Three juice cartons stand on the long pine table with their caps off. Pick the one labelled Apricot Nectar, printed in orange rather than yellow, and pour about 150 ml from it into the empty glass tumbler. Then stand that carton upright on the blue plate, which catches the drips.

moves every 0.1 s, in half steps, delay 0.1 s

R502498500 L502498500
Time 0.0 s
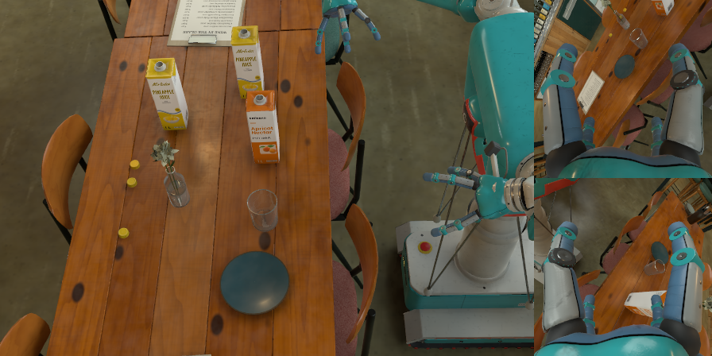C554 R522796556516555418401513489126t500427623i572500623m500572623r428500623e559811635 L561779430420553530535500594126t500573623i573500623m500427623r427500623e613805368

L494498503504502496500
L481498510511506493500
L462500516519508488500
L447506522528512483500
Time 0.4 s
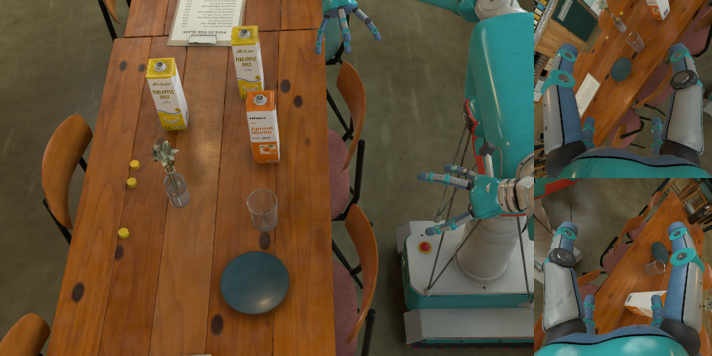C554 R523796556516555418401514489126t500427623i572500623m500572623r428500623e559811635 L556779432424554537538490592126t500573623i573500623m500427623r427500623e612804368

L433516529536514480500
L422526536543514478500
L415536541547514477500
L415544545551512479500
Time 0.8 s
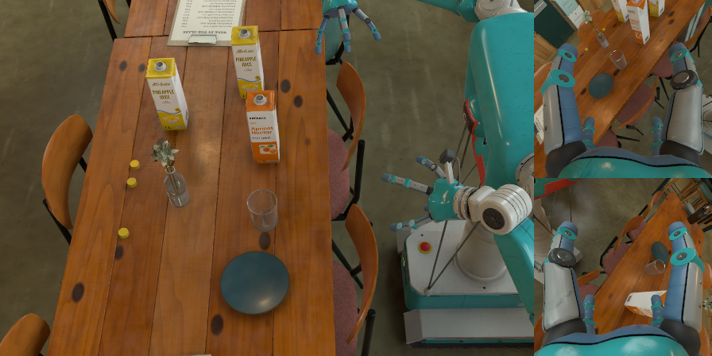C554 R523796556516555418401514489126t500427623i572500623m500572623r428500623e559811635 L540785440438551560542457580126t500573623i573500623m500427623r427500623e610805368

L418552548552508483500
L426554550554506488500
L436554553556502488500
L444552556555500490500
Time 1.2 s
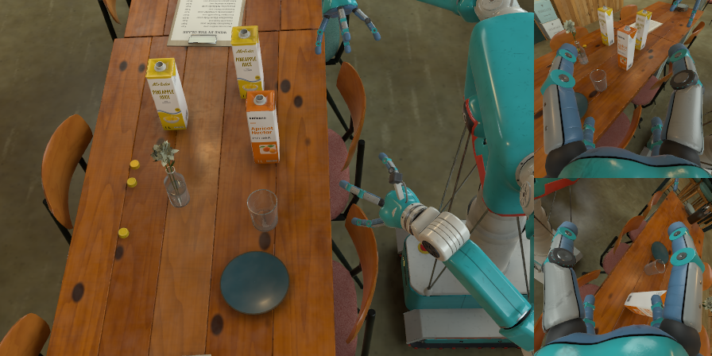C554 R523796556516555418401513490126t500427623i572500623m500572623r428500623e559811635 L526795450446533578539429558126t500573623i573500623m500427623r427500623e606809369

L450548557555496490500
L456540558555492490500e465570526
L460536558554490488500e465554526
L460534558550488485500e462524520
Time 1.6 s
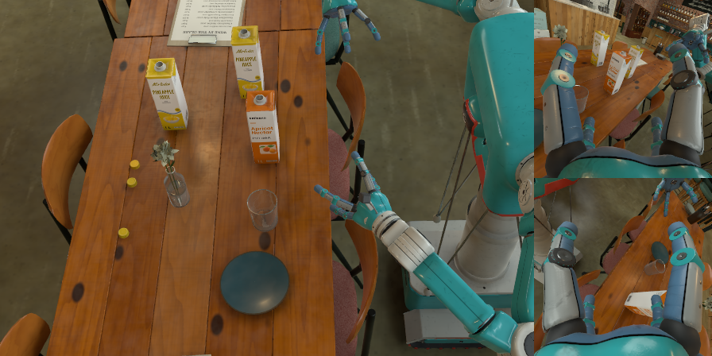C554 R522796556516555418401514489126t500427623i572500623m500572623r428500623e559811635 L515805462444504583531408525126t500573623i573500623m500427623r427500623e598825373

L473524560543494489500e455466507
L485512545531496491500e457408491
R502496500 L482512518519488490500e464418496
L483512512517488492500e471466505
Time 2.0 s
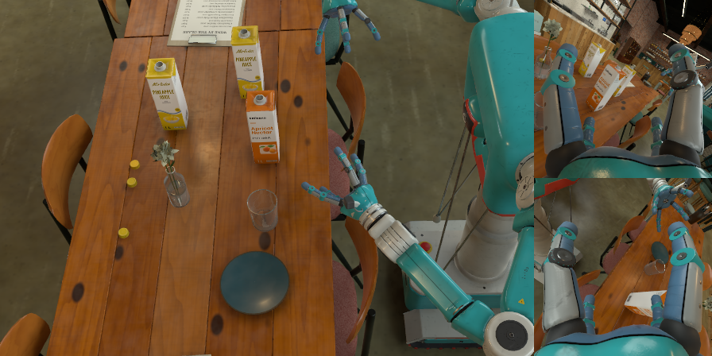C554 R522796556516555418401513489126t500427623i572500623m500572623r428500623e559811635 L508810473438485577521402498126t500573623i573500623m500427623r427500623e587816375

L484514518517490490500
L480516532519492488500
L472526553528486481500
L462540572537480472500
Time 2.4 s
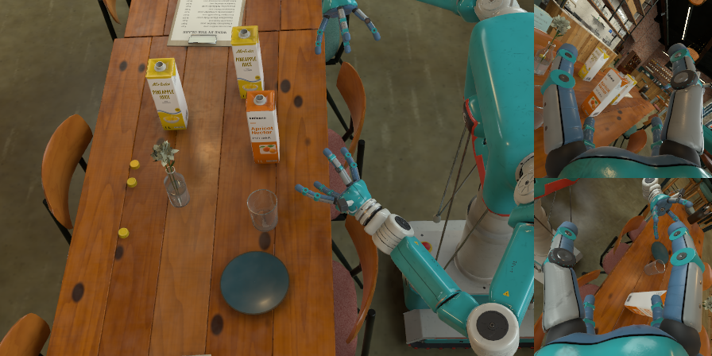C554 R523796556516555418401514489126t500427623i572500623m500572623r428500623e559811635 L503815479430480569511402483126t500573623i573500623m500427623r427500623e577819381

L459550586536478468500
L459554596530476465500
L463552599524476464500
L467550603522474464500
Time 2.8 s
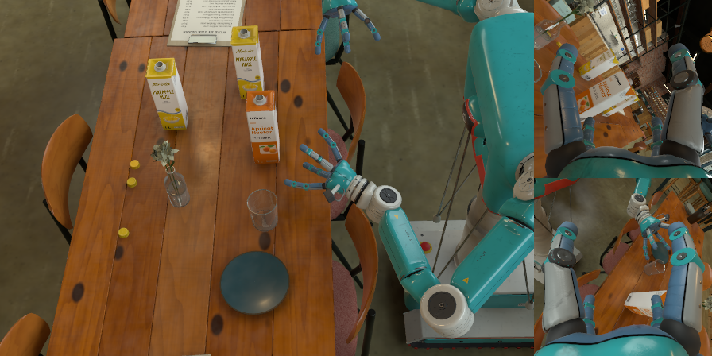C554 R522796556516555418401514489126t500427623i572500623m500572623r428500623e559811635 L493827499415486551492408461126t500573623i573500623m500427623r427500623e560833402

L473548604520470466500
L479542606519466470500
L485536605521462472500
L493530600521462474500e494528664
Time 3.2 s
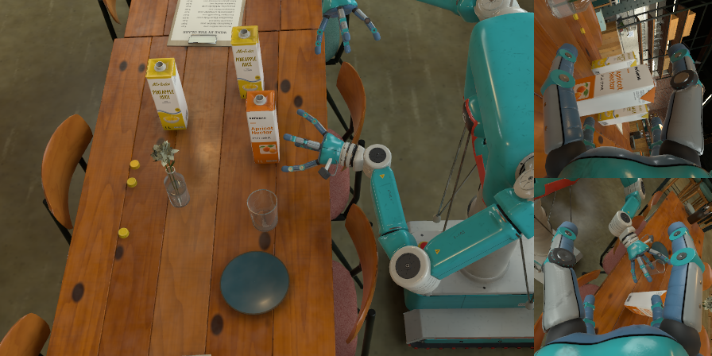C554 R522796556516555418401514489126t500427623i572500623m500572623r428500623e559811635 L487837521404501528483419444126t500573623i573500623m500427623r427500623e552845435

L505522583518464478500e504512645
L511514562516468482500
L514510542513476487500
L511504527509484493500
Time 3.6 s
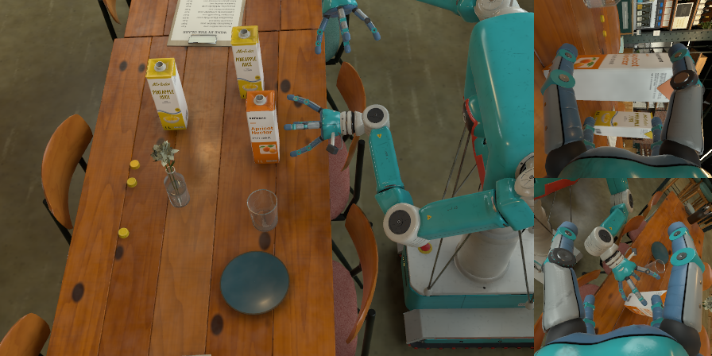C554 R522796556516555418401514489126t500427623i572500623m500572623r428500623e559811635 L488842535401512506487428432126t500573623i573500623m500427623r427500623e554847461

L507500513504492496500
hold
hold
hold
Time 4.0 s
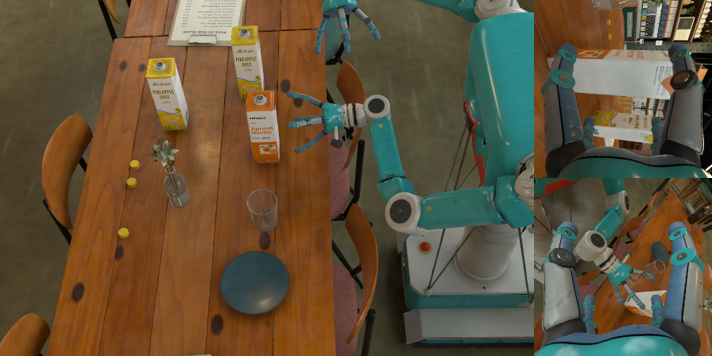C554 R522796556516555418401514489126t500427623i572500623m500572623r428500623e559811635 L489842536401514502489430430126t500573623i573500623m500427623r427500623e555846465

hold
L500494498
hold
L502494500
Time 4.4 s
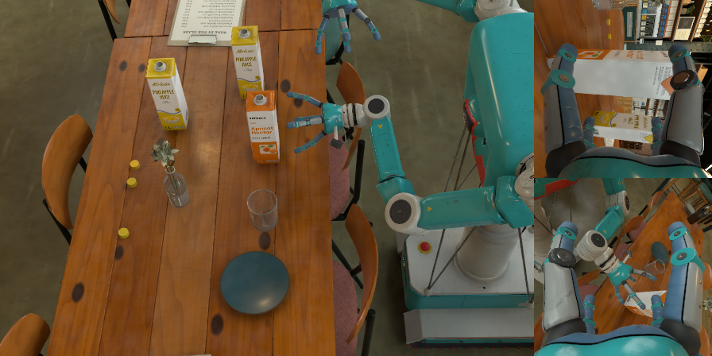C554 R522796556516555418401514489126t500427623i572500623m500572623r428500623e559811635 L489842536401514502489430430126t500573623i573500623m500427623r427500623e555846465

hold
hold
L500496500
L486496502
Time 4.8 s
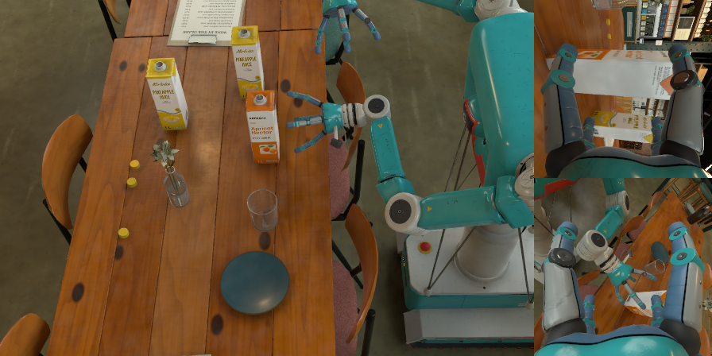C554 R522796556516555418401514489126t500427623i572500623m500572623r428500623e559811635 L489842536401514502488430430126t500573623i573500623m500427623r427500623e555846465

L469494505
L455492503
L445492504
L447492502
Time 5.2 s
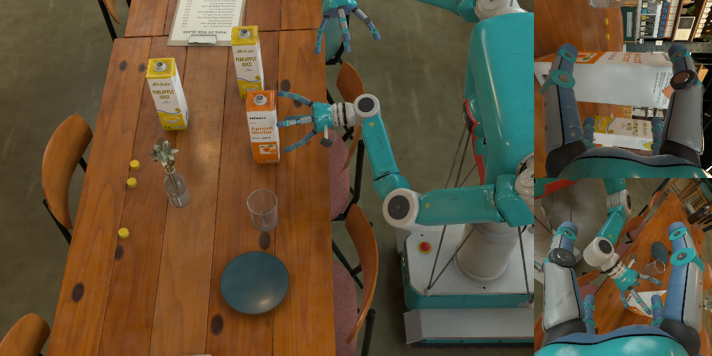C554 R522796556516555418401514489126t500427623i572500623m500572623r428500623e559811635 L479841537401514502489430430126t500573623i573500623m500427623r427500623e553842467

L456496501
L468496501
L480496500
L490496501
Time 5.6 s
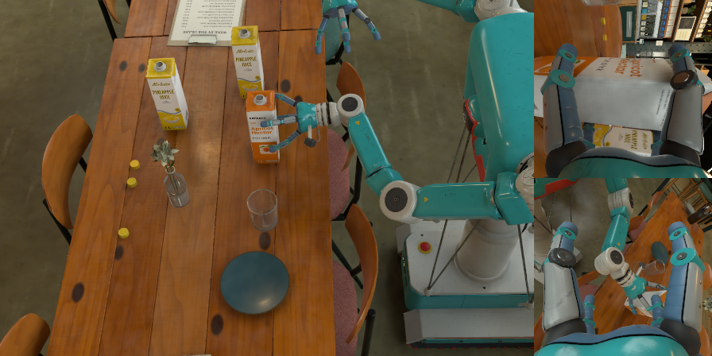C554 R522796556516555418401514489126t500427623i572500623m500572623r428500623e559811635 L471841537401514502489430430126t500573623i573500623m500427623r427500623e551839469

hold
hold
Lt500496500i496500500m500504500r504500500
Lt500495500i495500500m500505500r505500500
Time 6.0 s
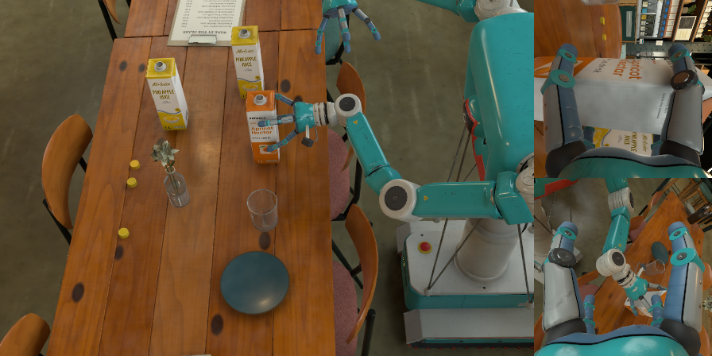C554 R522796556516555418401514489126t500427623i572500623m500572623r428500623e559811635 L471841537401514502489430430126t500572623i572500623m500428623r428500623e551839469

Lt500495500i495500500m500505500r505500500
Lt500496500i496500500m500504500r504500500
Lt500497500i496500500m500504500r504500500
Lt500497500i496500500m500504500r504500500
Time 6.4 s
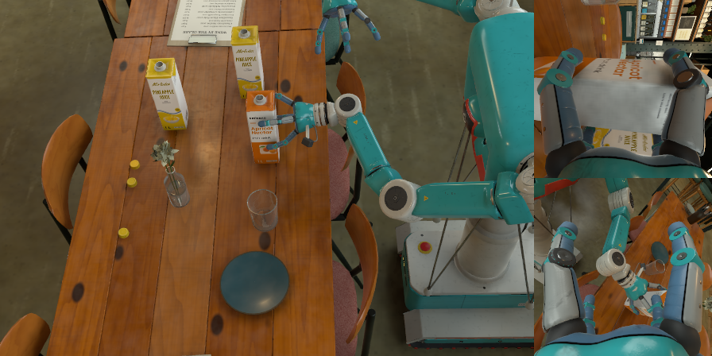C554 R522796556516555418401514489126t500427623i572500623m500572623r428500623e559811635 L471841537401514502489430430118t500566623i565500623m500435623r435500623e551839469

Lt500497500i496500500m500504500r504500500
Lt500497500i496500500m500504500r504500500
Lt500497500i496500500m500504500r504500500
Lt500497500i496500500m500504500r504500500
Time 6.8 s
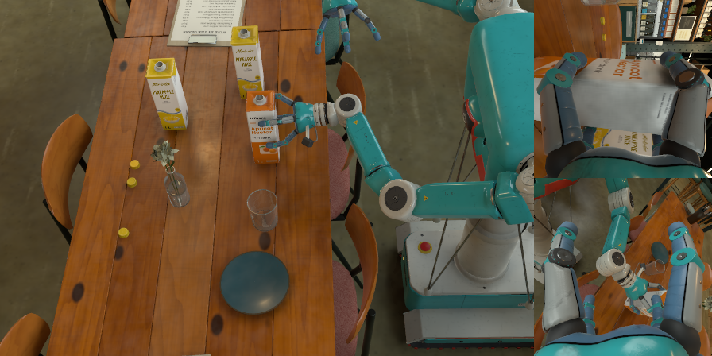C554 R522796556516555418401514489126t500427623i572500623m500572623r428500623e559811635 L471841537401514502489430430109t500562623i561500623m500439623r439500623e551839469

Lt500497500i496500500m500504500r504500500
Lt500497500i496500500m500504500r504500500
Lt500497500i496500500m500499500r504500500
L502496498t500497500i496500500r500500499
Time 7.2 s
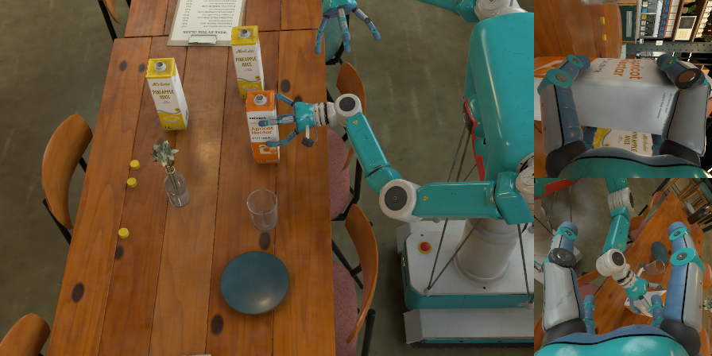C554 R522796556516555418401514489126t500427623i572500623m500572623r428500623e559811635 L471841537401514502489430430103t500558623i557500623m500441623r443500623e551839469

Lt500497500i501500500r499500500
Lt500501500i499500500m500502500r502500500
Lt500490500i483500500m500518500r519500500
Lt500478499i466500496m500535497r535500496
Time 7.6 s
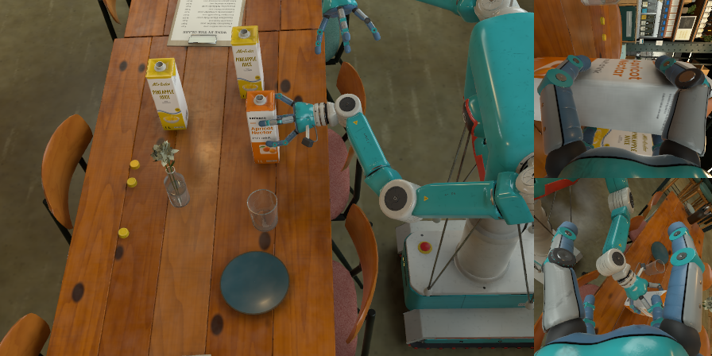C554 R522796556516555418401514489126t500427623i572500623m500572623r428500623e559811635 L471841537401514502488430430101t500557623i555500623m500442623r443500623e551839469

Lt500470497i457500491m500544493r544500492
L502494498
L502478498
L502458498
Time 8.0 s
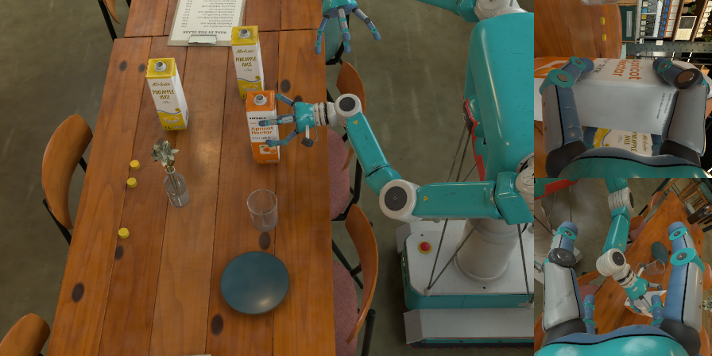C554 R522796556516555418402514489126t500427623i572500623m500572623r428500623e559811635 L471841537401515502488430430096t500554624i553500623m500444623r446500623e551839469

L503426494
L505406487m500542493
L503398470
L501402454
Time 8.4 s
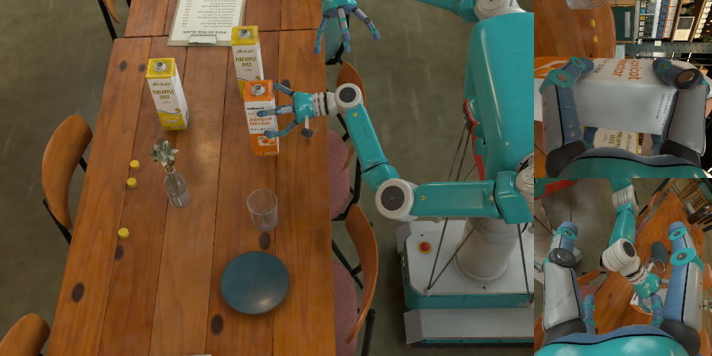C554 R522796556516555418401514489126t500427623i572500623m500572623r428500623e559811635 L471825534401515502488430430096t500554623i553500623m500444623r446500623e547833466

L501414436498500502500
L501430420496500502500
L500450407496502502500
L499464401494502501500
